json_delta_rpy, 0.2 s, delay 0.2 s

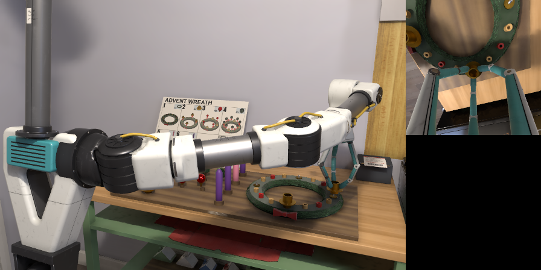R 589 -628 932, -1 -1 -100, 69 -73 0, 23, tips 0 -18 199, 16 9 199, -14 8 198. Base. Camera -540 -656 1371, 89 38 -25, 39 -92 -1

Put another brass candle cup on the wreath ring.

{"arm": {"position": {"x": -0.4, "y": -0.3, "z": -4.0}, "grip": 0.05}}
